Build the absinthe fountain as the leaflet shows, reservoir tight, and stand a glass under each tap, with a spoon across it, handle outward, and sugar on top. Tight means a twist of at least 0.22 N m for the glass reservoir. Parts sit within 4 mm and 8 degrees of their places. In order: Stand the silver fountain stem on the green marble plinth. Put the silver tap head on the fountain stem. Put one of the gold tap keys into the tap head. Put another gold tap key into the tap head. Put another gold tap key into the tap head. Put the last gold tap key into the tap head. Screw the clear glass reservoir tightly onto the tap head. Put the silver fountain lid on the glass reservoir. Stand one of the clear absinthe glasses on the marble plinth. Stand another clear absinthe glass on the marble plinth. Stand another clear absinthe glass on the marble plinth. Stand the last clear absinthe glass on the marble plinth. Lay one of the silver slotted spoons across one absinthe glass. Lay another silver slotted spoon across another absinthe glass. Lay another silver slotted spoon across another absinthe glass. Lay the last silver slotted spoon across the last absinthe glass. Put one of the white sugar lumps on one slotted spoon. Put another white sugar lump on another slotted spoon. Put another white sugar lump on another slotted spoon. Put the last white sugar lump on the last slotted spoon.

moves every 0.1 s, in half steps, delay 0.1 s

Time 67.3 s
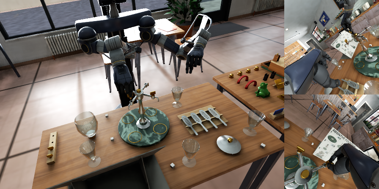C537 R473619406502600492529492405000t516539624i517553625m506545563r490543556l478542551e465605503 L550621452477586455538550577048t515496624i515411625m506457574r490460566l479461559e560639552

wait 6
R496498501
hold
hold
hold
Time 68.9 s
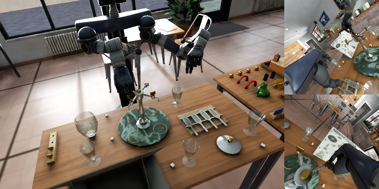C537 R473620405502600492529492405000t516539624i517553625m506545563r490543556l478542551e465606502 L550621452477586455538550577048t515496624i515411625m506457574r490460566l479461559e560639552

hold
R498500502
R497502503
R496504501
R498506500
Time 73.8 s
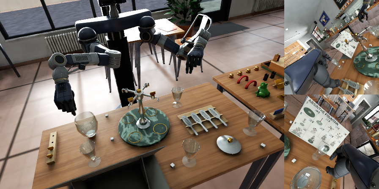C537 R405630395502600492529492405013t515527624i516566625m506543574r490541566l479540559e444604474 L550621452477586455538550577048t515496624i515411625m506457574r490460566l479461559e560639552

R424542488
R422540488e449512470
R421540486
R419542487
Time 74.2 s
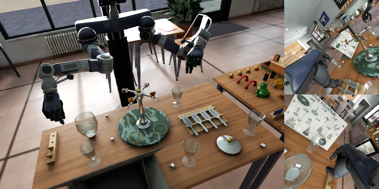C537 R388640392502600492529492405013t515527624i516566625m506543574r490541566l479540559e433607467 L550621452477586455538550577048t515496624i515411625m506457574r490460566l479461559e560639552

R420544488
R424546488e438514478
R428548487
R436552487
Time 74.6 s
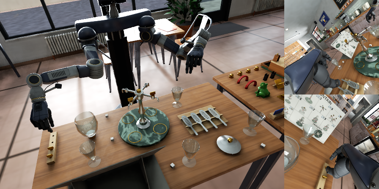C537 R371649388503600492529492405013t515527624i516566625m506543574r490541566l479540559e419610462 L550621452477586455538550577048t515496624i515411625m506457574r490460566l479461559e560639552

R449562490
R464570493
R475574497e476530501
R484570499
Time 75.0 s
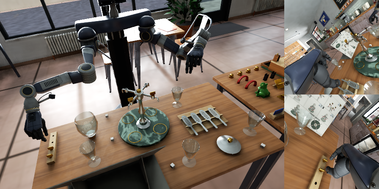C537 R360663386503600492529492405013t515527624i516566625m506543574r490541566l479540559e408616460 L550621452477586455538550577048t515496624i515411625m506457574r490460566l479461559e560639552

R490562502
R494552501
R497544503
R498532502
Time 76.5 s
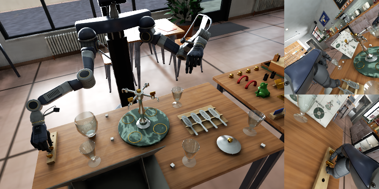C537 R357683385502600492529492405013t515527624i516566625m506543574r490541566l479540559e404625461 L550621452477586455538550577048t515496624i515411625m506457574r490460566l479461559e561639552

hold
Rt500504500i500496500
hold
R500498502t500504500i500495500
Rt499504500i500495500
Ri500495500
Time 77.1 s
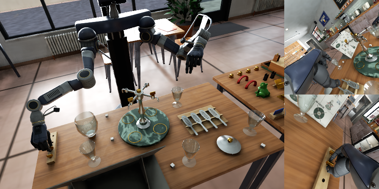C537 R358683385502600492529492405008t516530624i516563625m506543574r490541566l479540559e404625461 L550621452477586455538550577048t515496624i515411625m506457574r490460566l479461559e561639552

Rt499503500i500495500
Rt500504500i501495500
Rt500504500i500495500
Rt501504500i501495500
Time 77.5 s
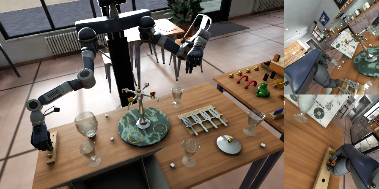C537 R358682385502600492529492405001t515534624i516557626m506543574r490541566l479540559e404625461 L550621452477586455538550577048t515496624i515411625m506457574r490460566l479461559e561639552

Rt500502500i500495499
Rt501507498i502492497m500500499r500500499
Rt502515494i503484493m500500497r500500497l500500498
Rt503523490i504479489
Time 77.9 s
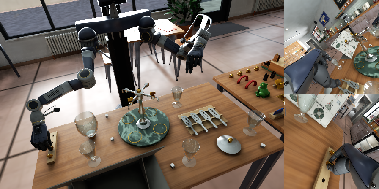C537 R358682385502600492529492405000t515536625i516553626m506543574r490541566l479540559e404625461 L550621452477586455538550577048t515496624i515411625m506457574r490460566l479461559e561639552

Rm500500497r500500497l500500497
Ri504479490m500500497r500500497
Rm500500497l501501498
Rm500500497r500500497l501501498
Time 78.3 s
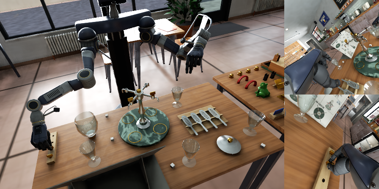C537 R358683385502600492529492405000t515538624i517553625m506544570r490541562l479540556e404625461 L550621452477586455538550577048t515496624i515411625m506457574r490460566l479461559e561639552

hold
Rt503521492m500500497r500501497l500500498
hold
Rm500500497r500501497l500500498
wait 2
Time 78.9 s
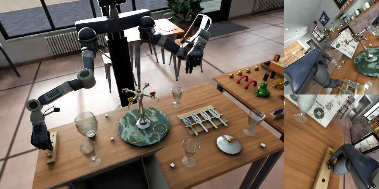C537 R358683385502600492529492405000t514538624i516553625m507544565r490542558l479541552e404625461 L550621452477586455538550577048t515496624i515411625m506457574r490460566l479461559e561639552

R498496502t504521491m500501498r500501498l500501499
R498490502
R500480502e503486497
R502472502
R505464503
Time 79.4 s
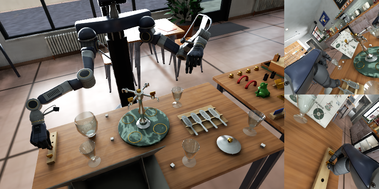C537 R357681385502600492529492405000t515538624i516553625m507545563r490542556l478542551e404624461 L550621452477586455538550577048t515496624i515411625m506457574r490460566l479461559e560639552

R507454503
R511442504
R518434508e524470497
R525428513
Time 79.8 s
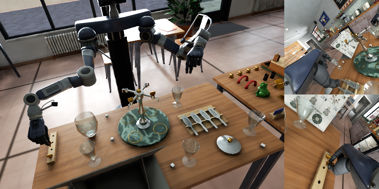C537 R359671386502600492529491405000t515538624i516553625m507545563r490542556l478542551e407620460 L550621452477586455538550577048t515496624i515411625m506457574r490460566l479461559e560639552

R532428518
R542434524
R551442528e556474513
R558446533
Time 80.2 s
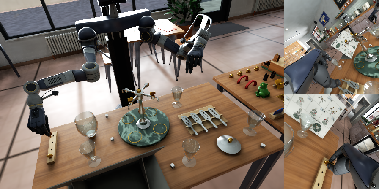C537 R366656389502600492529491405000t515538624i516553625m507545563r490542556l478542551e416614461 L550621452477586455538550577048t515496624i515411625m506457574r490460566l479461559e560639552

R561450536
R563454538
R563454538e561482528
R563454536
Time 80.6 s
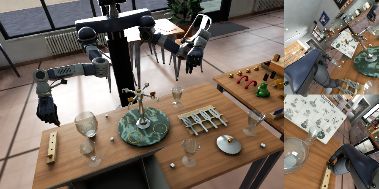C537 R380645396502600491529491405000t515538624i516553625m507545563r490542556l478542551e430610466 L550621452477586455538550577048t515496624i515411625m506457574r490460566l479461559e560639552

R562452534
R564450533
R567452535e552482540
R569454536
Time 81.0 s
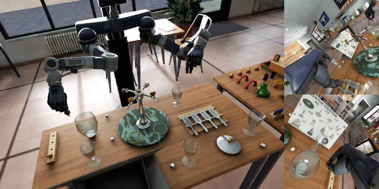C537 R394635404502600491529491405000t515538624i516553625m507545563r490542556l478542551e442607473 L550621452477586455538550577048t515496624i515411625m506457574r490460566l479461559e561640552

R567456537
R567460537e545490546
R567458537
R571466536
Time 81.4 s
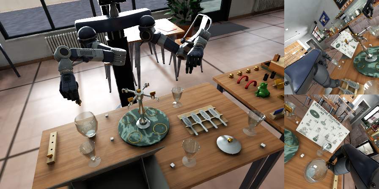C537 R409625411502600492529491405000t515538624i516553625m507545563r490542556l478542551e453604483 L550621452477586455538550577048t515496624i515411625m506457574r490460566l479461559e560639552

R573474536
R577480535e538504561
R579484534 Le503502495
R577486533e531508561
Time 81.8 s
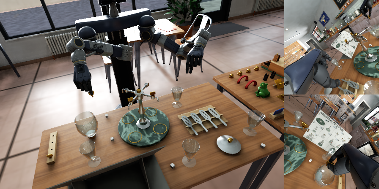C537 R426619419502600492529491405000t515538624i516553625m507545563r490542556l478542551e462604495 L550621452477586455538550577048t515496624i515411625m506457574r490460566l479461559e560638552

R577486533
R578480532
R578484532
R578486530e515508552
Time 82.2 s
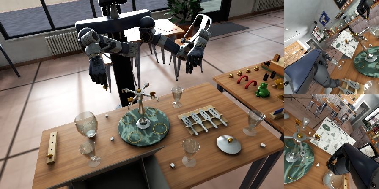C537 R444616426502600492529491405000t515538624i516553625m507545563r490542556l478542551e468606508 L550621452477586455538550577048t515496624i515411625m506457574r490460566l479461559e561640551

R578488530
R578488532
R578488532e507508543
R576488531t505521491r500501500
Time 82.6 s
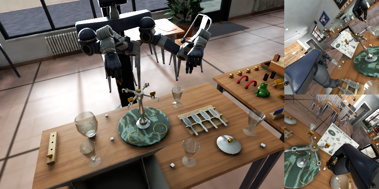C537 R461613432502600492529492405000t515538624i516553625m507545563r490542556l478542551e470609519 L550621452477586455538550577048t515496624i515411625m506457574r490460566l479461559e561640551

R574492529
R569500524
R565508517e501508524
R556514513
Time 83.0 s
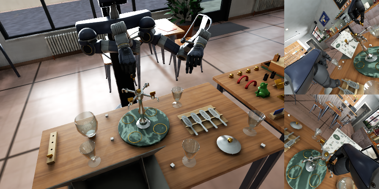C537 R478612438502600492529492405000t515538624i516553625m507545563r490543556l478542551e471611527 L550621452477586455538550577048t515496624i515411625m506457574r490460566l479461559e561640551

R548518512
R534522507
R521524504
R511520504
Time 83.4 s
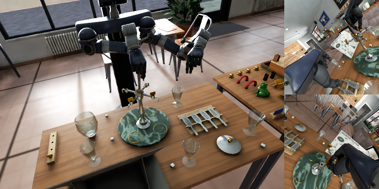C537 R489616440502600492529492405000t515538624i516553625m507545563r490543556l478542551e471613530 L550621452477586455538550577048t515496624i515411625m506457574r490460566l479461559e561640551

R503512503
R498504500
hold
hold
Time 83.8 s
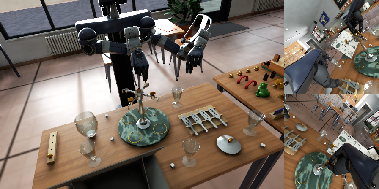C537 R491619441502600492529492405000t515538624i516553625m507545563r490543556l478542551e471615531 L550621452477586455538550577048t515496624i515411625m506457574r490460566l479461559e561640551

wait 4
R497498503
hold
R496500501
R496500501
hold
hold
R496500501500504500500
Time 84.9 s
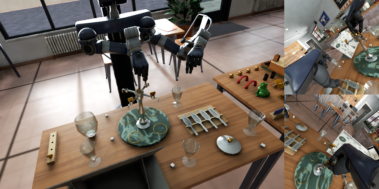C537 R491619441502600492529492405000t515538624i516553625m507545563r490543556l478542551e471616531 L550621452477586455538550577048t515496624i515411625m506457574r490460566l479461559e561640551

R498502500500506500500
R498502500500506500500
R498502498500506500500
hold
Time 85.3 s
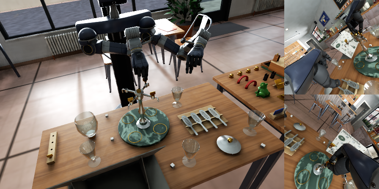C537 R491620440502600492525492404000t515538624i516553625m507545563r490543556l478542551e471616531 L550621452477586455538550577048t515496624i515411625m506457574r490460566l479461559e561640551

R498500500
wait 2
R498498502
hold
R498500502
R498502502
R497504503
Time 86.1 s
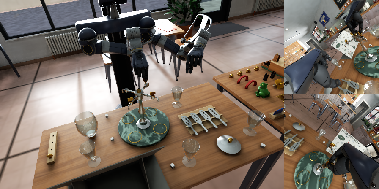C537 R491620440502600492524492403000t515538624i516553625m507545563r490543556l478542551e471616531 L550621452477586455538550577048t515496624i515411625m506457574r490460566l479461559e561640551

R497504503
R498506502
R498508500
R496508501
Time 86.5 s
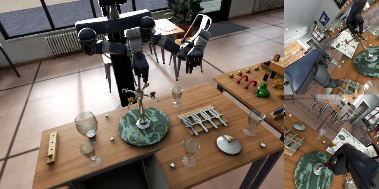C537 R491622440502600492524492403000t515539624i516553625m507545563r490543556l478542551e470617531 L550621452477586455538550577048t515496624i515411625m506457574r490460566l479461559e561640551

R496508501
R497506503e499502506
R497506503
R498504502
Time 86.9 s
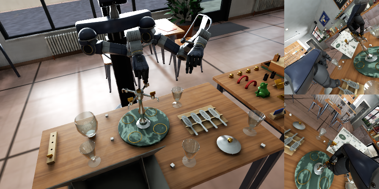C537 R491624440502600492524492403000t515539624i516553625m507545563r490543556l478542551e470618532 L550621452477586455538550577048t515496624i515411625m506457574r490460566l479461559e561640551

R498504500
R498502500
hold
hold
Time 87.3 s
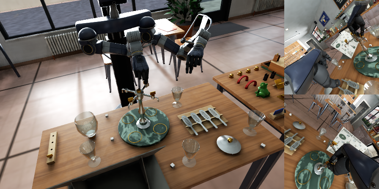C537 R491624440502600492524492403000t515538624i516553625m507545563r490543556l478542551e470619532 L550621453477586455538550577048t515496624i515411625m506457574r490460566l479461559e561640551

hold
Rt502511497i502489496
R497498503t500501500i500501500
Rt500499500i500502500
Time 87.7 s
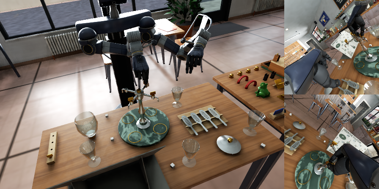C537 R491624440502600492524492403000t515538624i516553625m507545563r490543556l478542551e470619532 L550621452477586455538550577048t515496624i515411625m506457574r490460566l479461559e561640551

R498498500t500498500i499503500
Rt500496500i499503500
Rt501492500i499509500m500500502r500499502l500499501
Rt500491500i499510500m500497504r500500504l500499504
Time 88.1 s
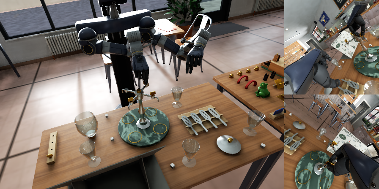C537 R491624440502600492524492403000t515535624i516556625m507545563r490543556l478542551e470619532 L550621452477586455538550577048t515496624i515411625m506457574r490460566l479461559e561640551

Rt500494500m500499507r500499505l500499503
Rm500500504r500499503l501499505
Rm500500503r500497504l500500503
R497490503m500501504l500500503
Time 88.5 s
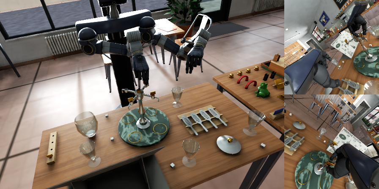C537 R491624440502600492524492403012t515528624i515566626m507543568r490542561l478540555e470619532 L550621452477586455538550577048t515496624i515411625m506457574r490460566l479461559e561640551

R496480501r500499504l500500502
R496466499m499501504r500500502
R491456496r500500502l501499502
R479458490
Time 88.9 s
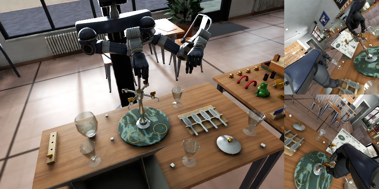C537 R491619440502600492524492403013t515527624i515567626m506544573r490540565l478540558e471616531 L550621452477586455538550577048t515496624i515411625m506457574r490460566l479461559e561640551

R466466483m500500501r500500501
R446480477e500480480
R432494470
R423502465500498500500
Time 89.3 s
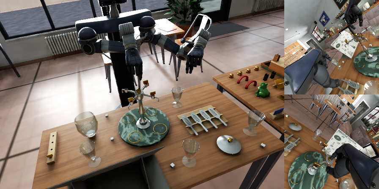C537 R482613436502600492524492403013t515527624i515567626m506544574r490540566l479539560e471611526 L550621452477586455538550577048t515496624i515411625m506457574r490460566l479461559e560639551

R421506464
R418504462498498500500e496490460
R419506464
R419506464500498500500
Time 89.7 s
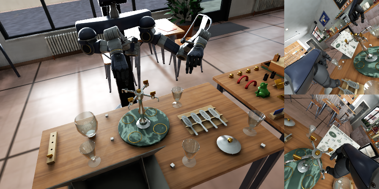C537 R465615427502600492526491404013t515527624i515567626m506544574r490540566l479539560e470609519 L550622452477586455538550577048t515496624i515411625m506457574r490460566l479461559e560640551

R418508462
R418508462e482486446
R420506462500498498500
R420506460
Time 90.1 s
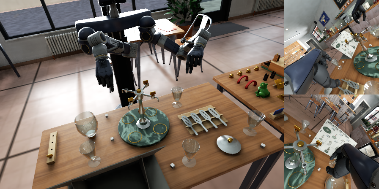C537 R450616420502600492527492404013t515527624i515567626m506544574r490540566l479539560e467607507 L550621452477586455538550577048t515496624i515411625m506457574r490460566l479461559e560639552

R420508460500498500500e473488438
R420506460
R418508462
R421512464498498500500e462490445
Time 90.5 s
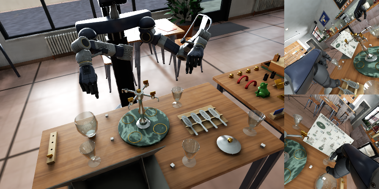C537 R431618410502600492528492404013t515527624i515567626m506544574r490540566l479539560e461604494 L550621452477586455538550577048t515496624i515411625m506457574r490460566l479461559e561640551

R423520465 Le498496500
R427528466
R427536464
R427546464
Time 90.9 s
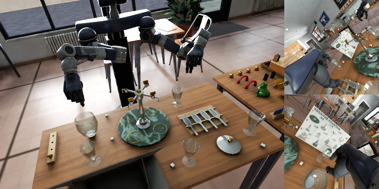C537 R415623402502600492529492405013t515527624i515567626m506544574r490540566l479539560e453601483 L550621453477586455538550577048t515496624i515411625m506457574r490460566l479461559e561639552

R429542462
R429542464
R431542466
R429540466
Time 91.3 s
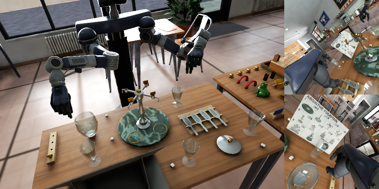C537 R400633394502600492529492405013t515527624i515567626m506544574r490540566l479539560e442605473 L550621452477586455538550577048t515496624i515411625m506457574r490460566l479461559e561640552

R427540466e441508465
R427542466
R429546466
R431546466
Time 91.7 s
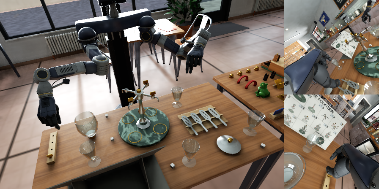C537 R384642386502600492529492405013t515527624i515567626m506544574r490540566l479539560e429608465 L550621452477586455538550577048t515496624i515411625m506457574r490460566l479461559e560639552

R433544465
R435546465e430510480
R440550470
R450556478
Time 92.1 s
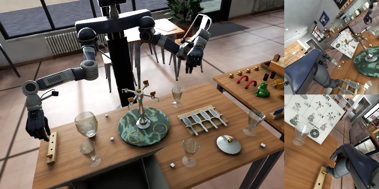C537 R370653378503600492529492405013t515527624i515567626m506544574r490540566l479539560e413611460 L550621452477586455538550577048t515496624i515411625m506457574r490460566l479461559e561640552

R460562486
R473570489
R482572492e468526503
R489566494
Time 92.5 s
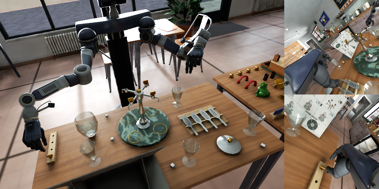C537 R363668374503600492529492405013t515527624i515567626m506544574r490540566l479539560e402616459 L550621452477586455538550577048t515496624i515411625m506457574r490460566l479461559e561640552

R493558497
R497548503
R501536504
R501524504
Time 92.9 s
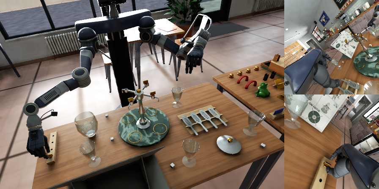C537 R361680374502600492529491405013t515527624i515567626m506544574r490540566l479539560e398622460 L550621452477586455538550577048t515496624i515411625m506457574r490460566l479461559e560639552

R500514502
hold
R500500502
hold
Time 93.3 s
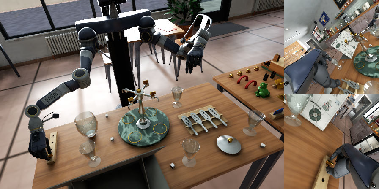C537 R361683374502600492529491405013t515527624i515567626m506544574r490540566l479539560e398623460 L550621452477586455538550577048t515496624i515411625m506457574r490460566l479461559e561639552

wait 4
R500498502
hold
hold
R501498504t500504500i500494500
hold
R500498502t500504500i500494500
Rt500504500i501494500
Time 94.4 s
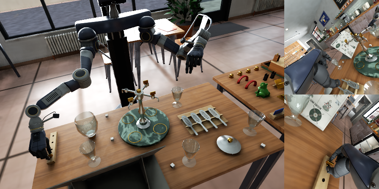C537 R362683374502600492529491405008t515530624i515563626m506544574r490540566l479539560e398624461 L550621452477586455538550577048t515496624i515411625m506457574r490460566l479461559e561639552

Ri501494500
Rt500504500i501494500
Rt500504500i501494500
Rt500504500i501495499
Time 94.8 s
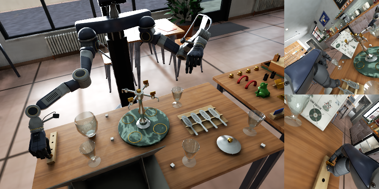C537 R362683374502600492529491405001t515534624i516556626m506544574r490540566l479539560e398624461 L550621452477586455538550577048t515496624i515411625m506457574r490460566l479461559e561639552

Rt500504500
Rt501505499i501493498
Rt501513495i502485494m500500497r500501498l500500498
Rt502521491i504477490r500500497
